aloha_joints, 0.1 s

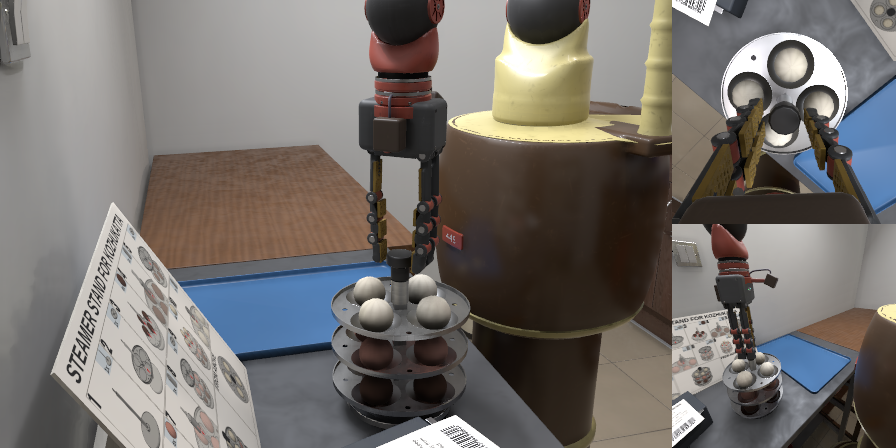R joints -32 6 44 98 0 32 -6, 439 253 213, 0 0 -100, 62 -79 0, 43. Torso joints 355. Camera 799 912 490, -37 -88 -31, -92 39 -2
[-0.553, 0.101, 0.769, 1.711, -0.001, 0.554, -0.113, 0.32, 0.355]

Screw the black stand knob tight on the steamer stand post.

[-0.553, 0.105, 0.767, 1.711, -0.001, 0.554, -0.567, 0.32, 0.355]
